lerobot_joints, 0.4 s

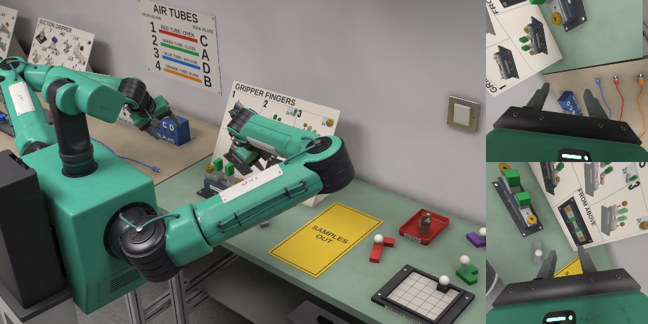R joints 112 28 -104 113 -107 63 7, 597 -11 192, 53 24 -81, 85 -15 51, 43. L joints -35 110 44 135 -109 74 -51, 504 353 198, 56 13 -81, -76 46 -45, 70. Torso joints 555. Base. Camera -463 -1254 1128, 54 68 -50, 76 -64 -6
{"right_j1.pos": 111.9, "right_j2.pos": 28.0, "right_j3.pos": -103.9, "right_j4.pos": 113.2, "right_j5.pos": -107.2, "right_j6.pos": 62.7, "right_j7.pos": 7.3, "right_grip.pos": 39, "left_j1.pos": -35.4, "left_j2.pos": 109.5, "left_j3.pos": 44.5, "left_j4.pos": 135.3, "left_j5.pos": -108.5, "left_j6.pos": 73.8, "left_j7.pos": -51.3, "left_grip.pos": 63, "t1.pos": 554.7, "forward.pos": 0.0, "left.pos": 0.0, "turn_left.pos": 0.0}

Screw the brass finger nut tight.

{"done": true}
